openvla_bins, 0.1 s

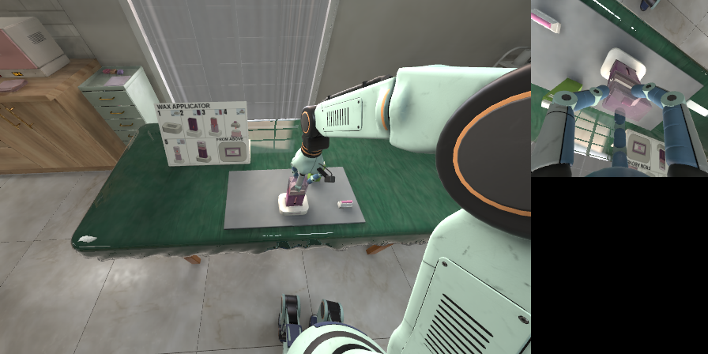R 130 16 626, 0 60 80, -100 3 -3, 37, tips 0 -25 145, 24 14 146, -23 14 146. Base. Camera 1464, 0 -61 -79

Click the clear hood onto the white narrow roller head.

128 129 129 128 128 128 40 128 128 128 128 128 128 128 128 128 128 128 128
